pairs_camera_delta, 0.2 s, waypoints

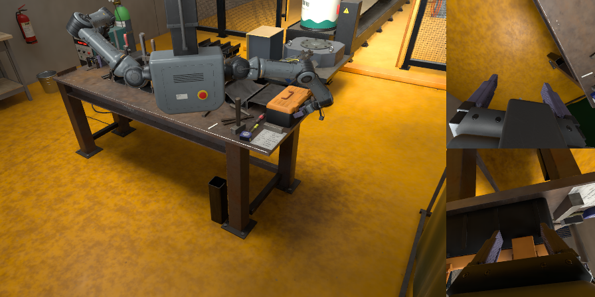R 482 -228 2072, -62 27 74, -57 49 -66, 80. L -665 -498 1916, 4 82 58, 99 -10 7, 94. Base. Camera 1116, -4 -82 -58

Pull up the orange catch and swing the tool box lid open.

R: position x=-2 y=-1 z=+1 rotation rx=+0.0 ry=+0.1 rz=-0.1 grip=-3 | L: position x=+0 y=+0 z=+0 rotation rx=+0.0 ry=+0.0 rz=+0.0 | base forward=+0 left=+0 turn_left=+0.0
